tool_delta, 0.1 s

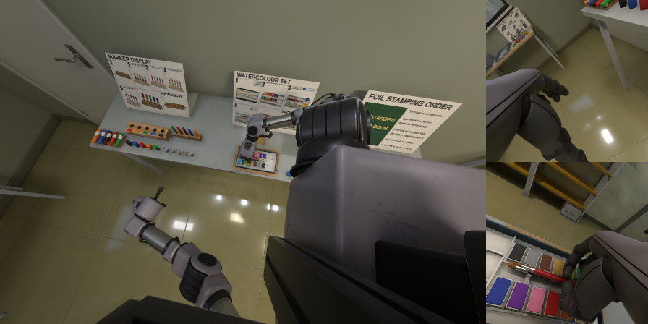R 41 858 311, 5 100 0, -42 2 -91, 0, tips 15 38 108, 21 54 109, 5 45 65, -12 42 57, -28 40 53. L -449 828 59, 0 100 0, 98 0 -19, 96, tips 15 12 123, 26 -105 124, 5 -106 125, -16 -106 122, -40 -102 103. Base. Camera 887, 0 95 31, 100 0 0

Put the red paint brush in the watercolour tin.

R506497502500501497500t500503499i500496498m500500500r500500500l500499501 L500500500 B500500500
